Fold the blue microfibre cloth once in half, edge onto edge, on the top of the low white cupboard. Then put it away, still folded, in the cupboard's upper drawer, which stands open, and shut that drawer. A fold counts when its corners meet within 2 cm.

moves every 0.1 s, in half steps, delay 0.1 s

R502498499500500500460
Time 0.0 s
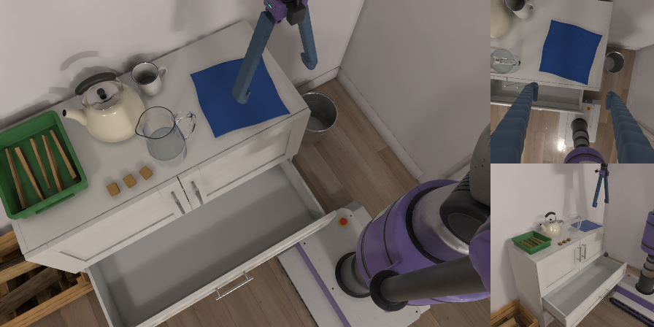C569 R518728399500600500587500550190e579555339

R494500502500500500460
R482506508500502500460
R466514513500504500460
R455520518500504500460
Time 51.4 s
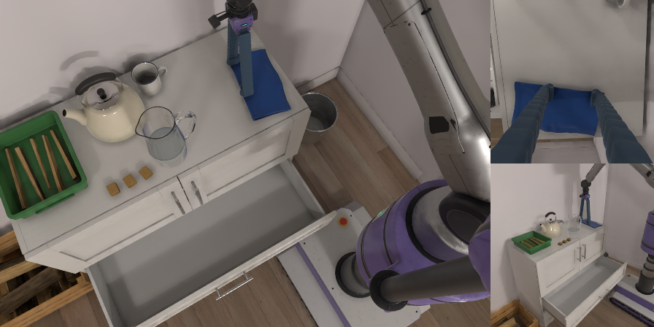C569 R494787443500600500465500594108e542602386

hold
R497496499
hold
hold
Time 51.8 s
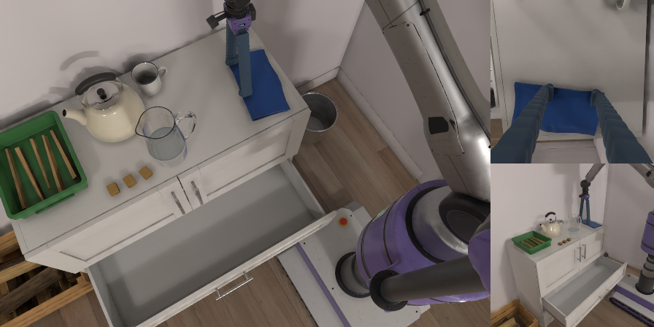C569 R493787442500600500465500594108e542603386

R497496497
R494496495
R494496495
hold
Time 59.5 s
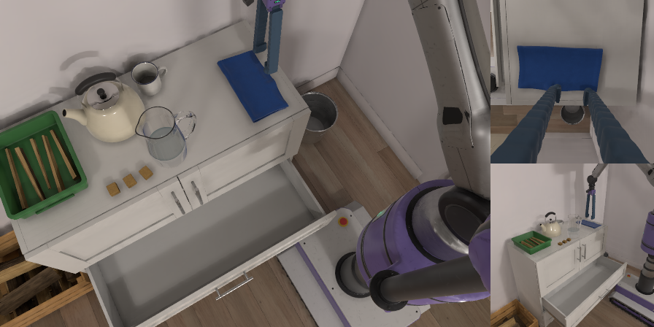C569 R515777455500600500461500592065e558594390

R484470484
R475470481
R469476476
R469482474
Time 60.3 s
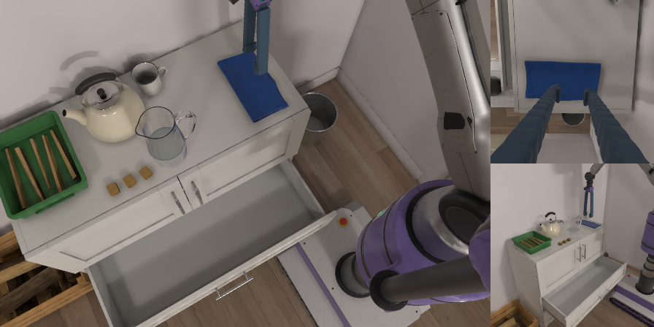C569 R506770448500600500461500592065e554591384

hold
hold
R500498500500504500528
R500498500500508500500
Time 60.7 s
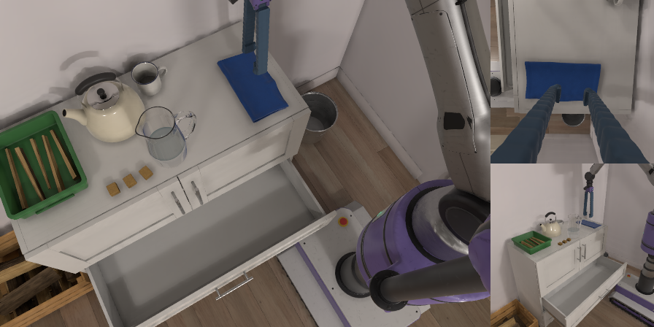C569 R506770448500600500462500592068e554591384

R500500500500514500500
R501500502500520500500
R501502502501524502500
R499504503499526503500
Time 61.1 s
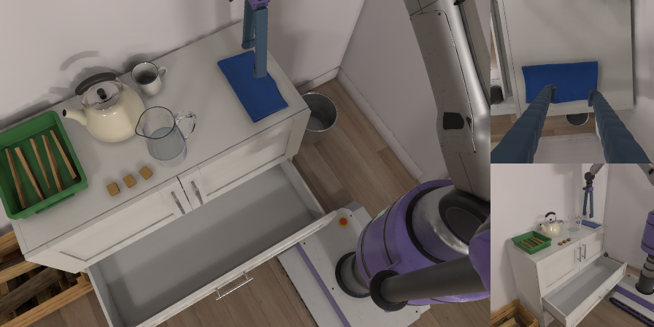C569 R505771449500600500475500597093e554592385

R499506503498530501500
R499506503498530501500
R499504503500530500500
R501500504500530500500
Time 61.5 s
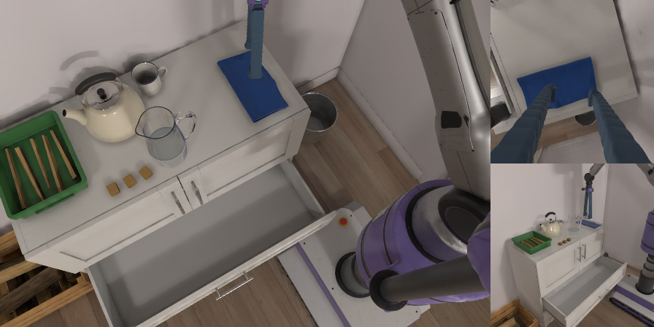C569 R505773450499600498497502600093e554594387

R501502504500530500500
R499504504500530500500
R499504504498530501500
R499502504499530503500
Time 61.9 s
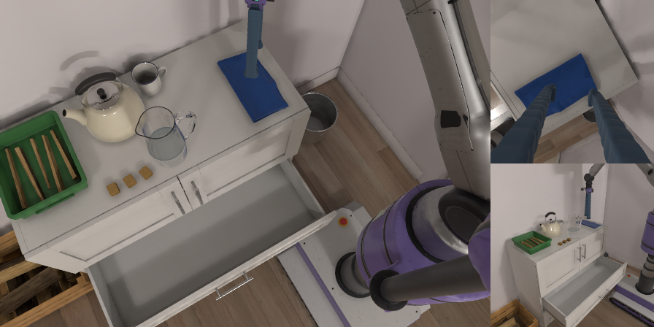C569 R505774451499600498520502598093e554595388

R501504504501532502500
R501504502500532500500
R499504503500530500500
R499504504498530501500
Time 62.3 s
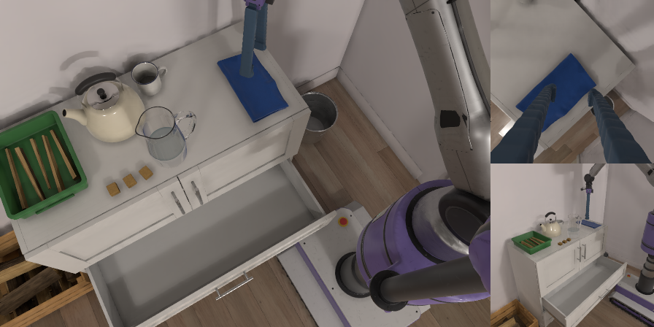C569 R505775452498600498540503592093e554596389

R501504504498530501500
R502502506500530500500
R500504506501530502500
R499504504501530502500
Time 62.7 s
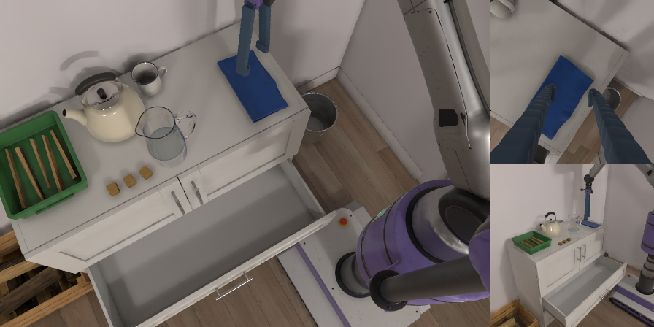C569 R505777453497600498562504578093e554598391

R499504503498530501500
R499504503498530501500
R499504504500530500500
R501504502500528500500
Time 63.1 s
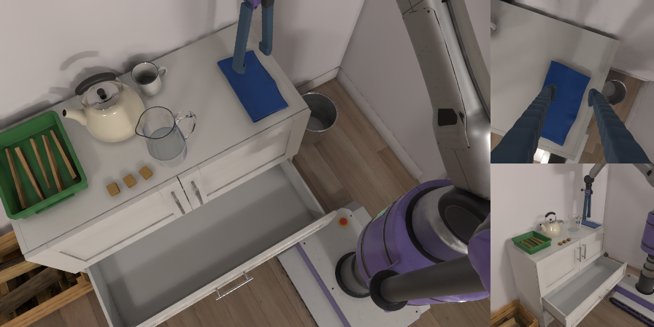C569 R504779455496600497578504562093e554599392

R500502500500524500500
R499504503500520500500
R499502503501516502500
R501500502501512502500
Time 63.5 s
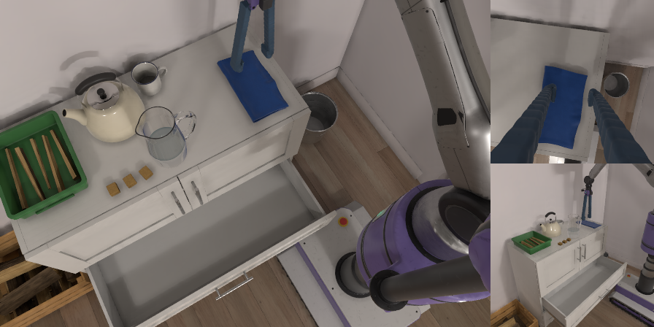C569 R504780455496600498587505549093e553600393

hold
hold
R499496498
hold
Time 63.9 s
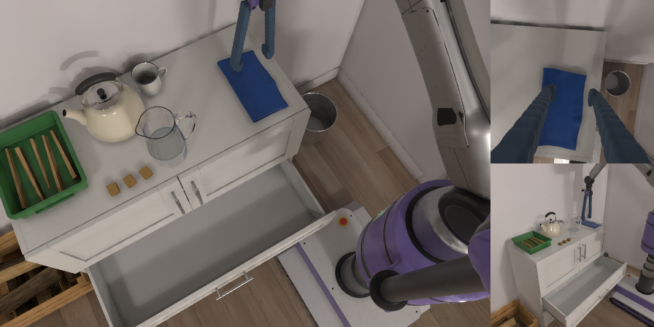C569 R504780455495600498588505547093e554600393

hold
R501502497
R501508497
R501514497
R501516497
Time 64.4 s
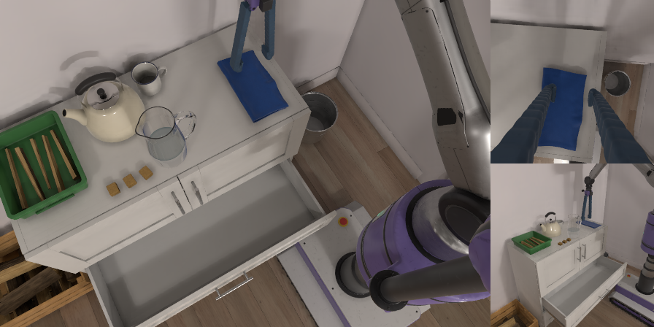C569 R504782455495600498588505547093e553601394

R501518497
R501518497
R502516499
R500510500
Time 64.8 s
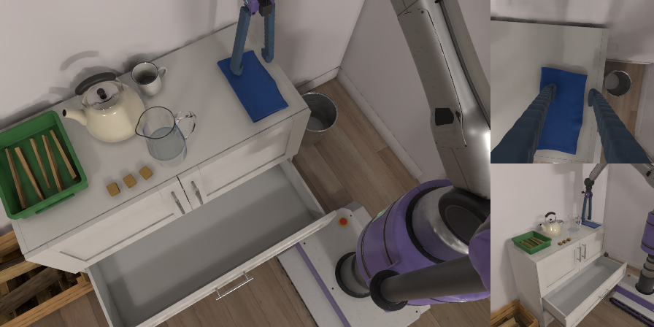C569 R504786455495600498588505547093e552603395

R500502500
hold
hold
R498498494500500500491
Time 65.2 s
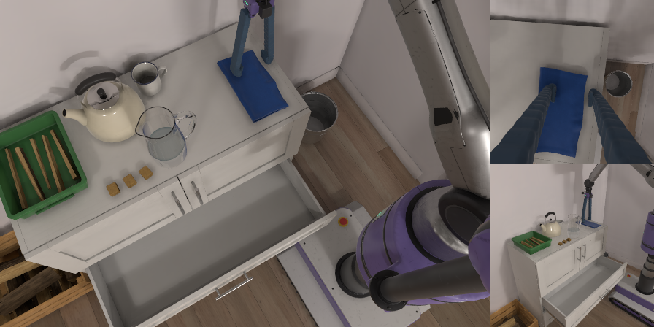C569 R504788455495600498588505547093e552604395

R496498493
R496496495
R499496496
hold
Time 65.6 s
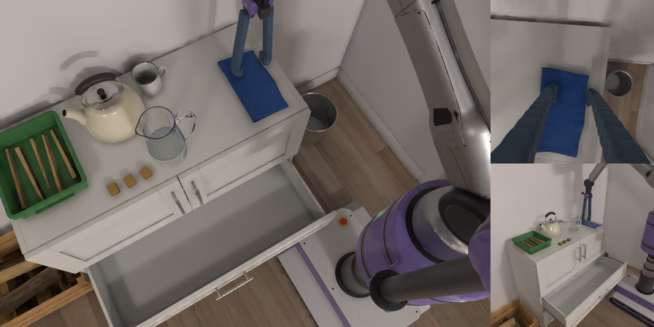C569 R503788455495600498588505547084e551604395

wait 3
R497496497500500500492
R494496495
hold
hold
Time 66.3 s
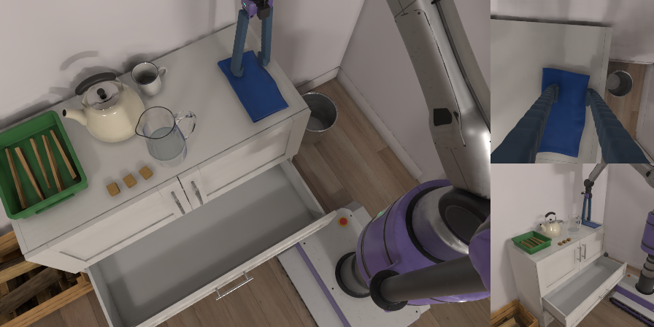C569 R503788454495600498588505547076e551604395

hold
hold
hold
R497496499500500500490
R495496497498500501490
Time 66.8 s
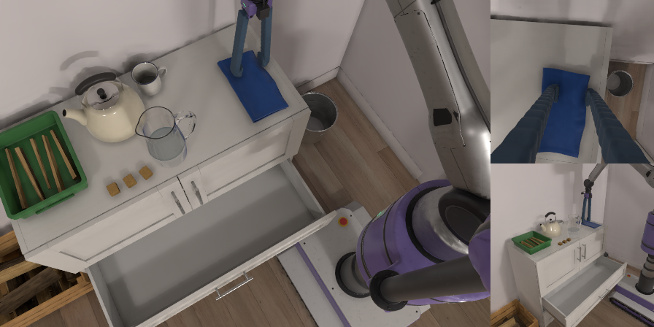C569 R502788454495600498588505547076e551604395

R497496497
hold
hold
hold
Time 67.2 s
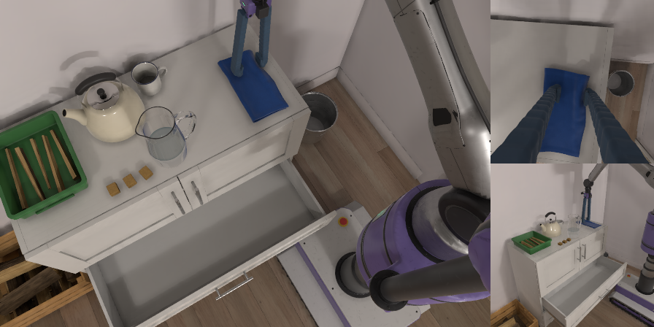C569 R502787454495600497588506547066e551605395

hold
R497494497506500492500
R494490495510500484500
R494490495508500487500
hold
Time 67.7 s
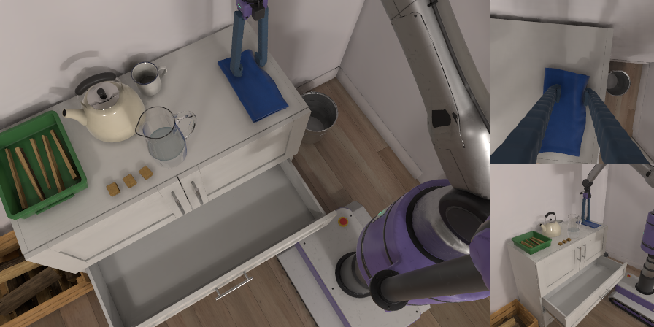C569 R501787454500600500588500547066e548604392

hold
hold
hold
hold
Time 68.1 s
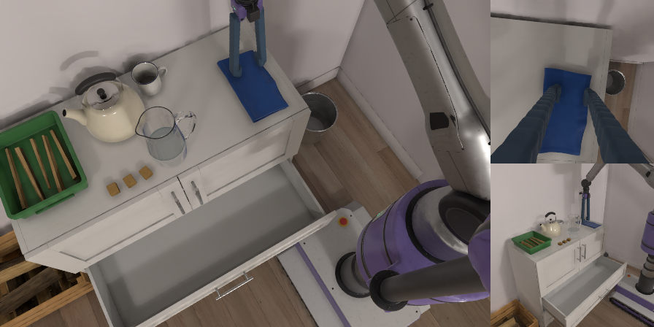C569 R501786453503600501588497547066e546605391

R497494497503500495493
R494492495505500490500
hold
hold
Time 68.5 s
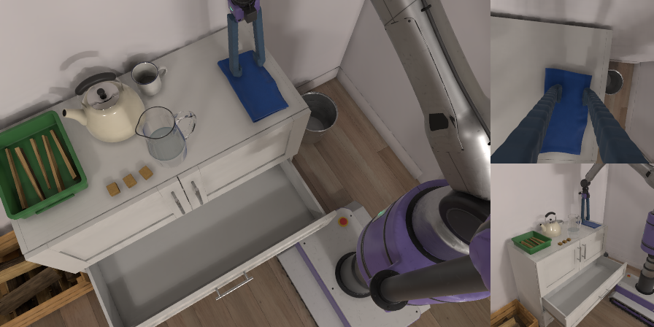C569 R500786453507600503588493547059e543605389

hold
hold
hold
hold
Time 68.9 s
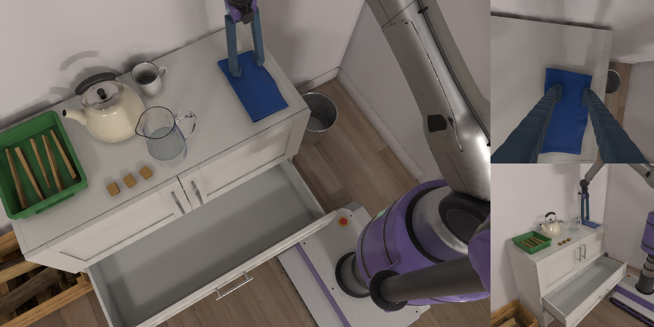C569 R500786453507600504588492547059e543605389

hold
R508492491495500510500
R513486488491500518500
R512486492492500515500
